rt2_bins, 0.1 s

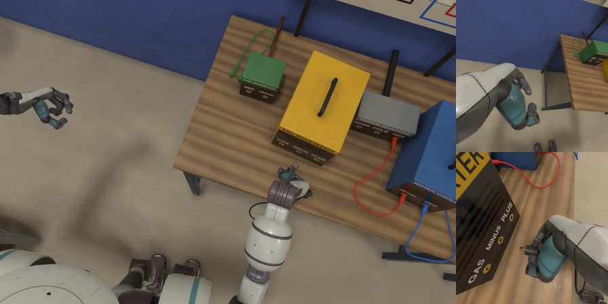R 519 -469 40, 58 28 -76, -18 -87 -46, 8, tips 23 37 133, 26 74 136, 9 56 79. L 542 319 268, -28 -60 -74, -91 -7 40, 13, tips 24 -35 133, 26 -82 135, 9 -55 93. Base. Camera 195 -239 1381, 27 1 -96, 14 -99 3

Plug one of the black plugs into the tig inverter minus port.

0 128 129 128 129 128 126 255 128 128 128 128 128 128 128 128 128 128 128 128 128 128 128 227 128 128 128 128 128 128 128 128 128 128 128 128
